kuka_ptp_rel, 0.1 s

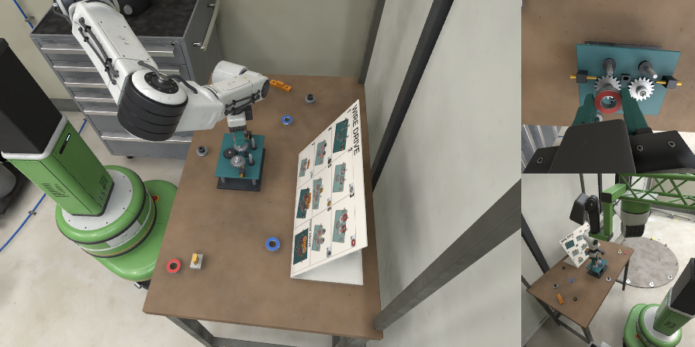R joints 59 90 -126 122 -111 60 -124, 623 -30 134, 0 0 -100, 21 -98 0, 39. Torso joints 605. Base. Camera 781 -702 935, -9 55 -83, 100 7 -6

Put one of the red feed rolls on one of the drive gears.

PTP_REL {A1 -0.15, A2 -0.20, A3 -0.13, A4 -0.15, A5 -0.20, A6 -0.03, A7 0.13}
GRIP(0.0)
